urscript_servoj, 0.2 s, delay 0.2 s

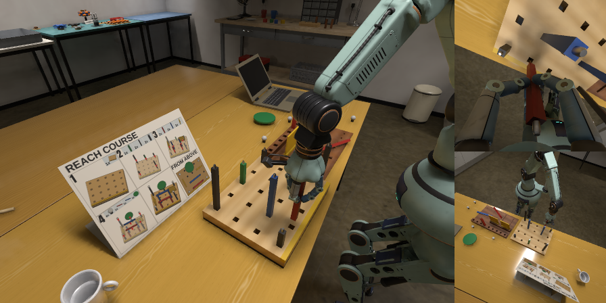R joints -49 27 107 -12 41 149, 295 358 889, 0 -2 -100, -2 -100 2, 8, tips 0 -9 143, 13 5 145, -13 5 145. Torso joints 248. Base. Camera 182 848 1373, 47 -67 -58, -82 -57 -1
servoj([-0.8564, 0.4796, 1.8629, -0.2083, 0.7215, 2.6040])
rq_move(240)
set_thumb([0.000, -0.009, 0.143])
set_index([0.013, 0.005, 0.145])
set_middle([-0.013, 0.005, 0.145])
set_torso([0.248])
set_base([0.000, 0.000, 0.0000])

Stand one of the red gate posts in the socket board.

servoj([-0.8541, 0.5335, 1.8739, -0.2182, 0.6521, 2.6184])
rq_move(255)
set_thumb([0.000, -0.002, 0.139])
set_index([-0.007, 0.000, 0.133])
set_middle([0.007, -0.001, 0.134])
